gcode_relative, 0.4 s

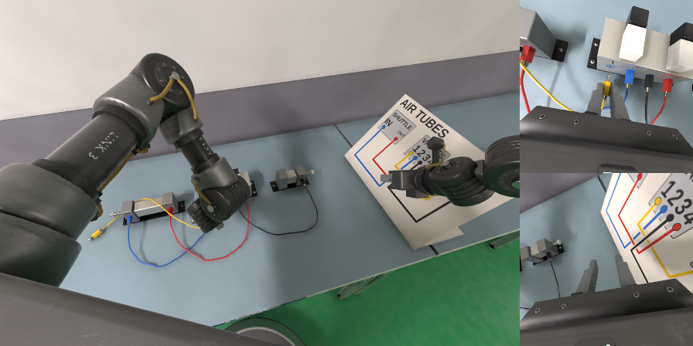R 591 -277 175, 64 17 -75, 26 -97 0, 32. L 456 236 51, 49 25 -83, 45 -89 -1, 14. Base. Head 12 50. Camera 126 15 663, 64 13 -76, 20 -98 0

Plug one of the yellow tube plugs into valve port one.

T2 G91 G1 X1.1 Y1.4 Z-0.8 A0.0 B0.0 C0.0 S0.3
